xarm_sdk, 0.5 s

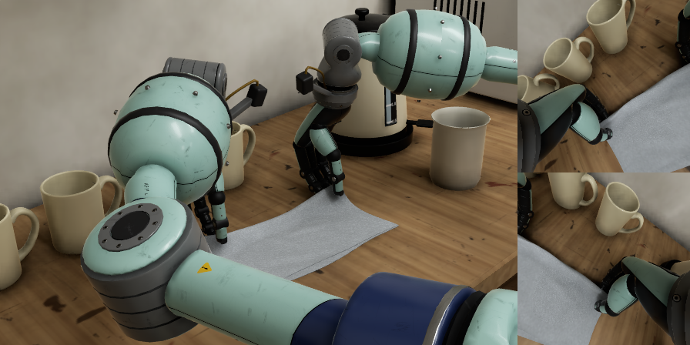R 607 -149 31, -45 3 -89, 89 -6 -45, 18, tips 15 30 125, 21 63 125, 4 64 125, -12 64 122. L 624 60 34, -45 4 -89, -89 6 45, 18, tips 15 -30 124, 21 -64 126, 4 -64 125, -13 -64 122. Camera -15 519 514, 68 -58 -45, -66 -75 -4
right.set_servo_cartesian([606.6, -148.8, 31.2, -153.1, -0.1, 86.1])
right.set_gripper_position(160)
right.move_thumb(15.4, 30.3, 124.7)
right.move_index(21.4, 63.3, 125.5)
right.move_middle(3.7, 63.5, 125.4)
right.move_ring(-12.4, 63.8, 121.6)
left.set_servo_cartesian([624.2, 59.6, 33.7, 153.2, 0.4, -94.4])
left.set_gripper_position(163)
left.move_thumb(14.8, -30.3, 124.4)
left.move_index(20.9, -63.7, 125.6)
left.move_middle(4.1, -63.6, 125.2)
left.move_ring(-12.6, -63.8, 121.7)

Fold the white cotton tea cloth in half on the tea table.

right.set_servo_cartesian([602.9, -148.7, 101.1, -169.5, 0.3, 86.1])
right.set_gripper_position(232)
right.move_thumb(15.2, 26.7, 124.8)
right.move_index(20.4, 66.2, 125.4)
right.move_middle(4.7, 66.3, 125.4)
right.move_ring(-12.5, 67.6, 121.6)
left.set_servo_cartesian([619.9, 60.0, 102.6, 169.7, 0.0, -94.0])
left.set_gripper_position(242)
left.move_thumb(14.7, -26.6, 124.4)
left.move_index(20.9, -67.5, 125.6)
left.move_middle(4.1, -67.3, 125.2)
left.move_ring(-12.6, -67.8, 121.7)
